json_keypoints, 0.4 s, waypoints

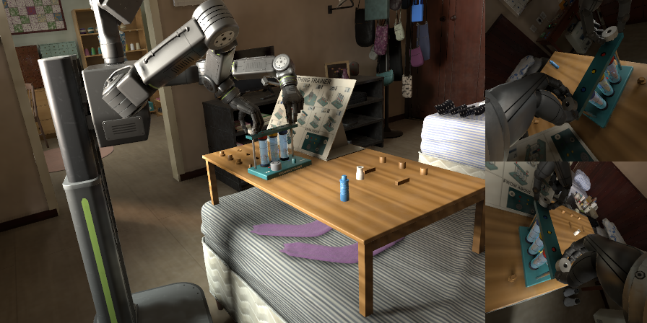R 444 -98 378, 0 0 -100, 89 -46 -1, 23, tips 14 23 104, 18 59 105, 3 58 105, -11 52 102, -23 53 91. L 605 -43 377, 0 1 -100, 12 99 1, 23, tips 15 -21 105, 20 -57 105, 6 -57 106, -8 -34 49, -18 -33 44. Base. Camera 107 -1346 698, 22 92 -31, 96 -26 -10
{"right": {"points": [444.4, -98.2, 497.6, 424.9, -87.9, 377.7, 462.9, -107.4, 377.5], "thumb": [13.8, 23.0, 104.1], "index": [18.2, 58.7, 104.8], "middle": [3.4, 57.8, 105.4], "ring": [-10.7, 51.5, 102.1], "little": [-23.4, 52.7, 91.5]}, "left": {"points": [604.8, -43.8, 497.2, 607.1, -21.8, 377.4, 602.0, -64.4, 377.1], "thumb": [15.0, -21.3, 104.5], "index": [20.3, -56.6, 104.8], "middle": [5.5, -56.8, 105.6], "ring": [-7.9, -33.7, 48.7], "little": [-17.8, -32.8, 44.2]}, "base": [0.0, 0.0, 0.000]}

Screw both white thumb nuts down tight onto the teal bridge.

{"right": {"points": [444.2, -97.1, 498.4, 419.8, -107.5, 378.7, 465.8, -86.9, 378.1], "thumb": [13.0, 18.9, 104.2], "index": [18.1, 62.1, 105.7], "middle": [3.4, 61.6, 105.5], "ring": [-10.7, 56.7, 102.1], "little": [-23.4, 57.9, 91.5]}, "left": {"points": [604.3, -42.4, 497.6, 586.3, -23.6, 377.7, 622.1, -60.3, 377.5], "thumb": [15.4, -16.7, 104.5], "index": [19.5, -61.8, 105.4], "middle": [5.4, -61.7, 105.7], "ring": [-8.1, -33.9, 49.1], "little": [-17.5, -32.9, 44.2]}, "base": [0.0, 0.6, -0.001]}
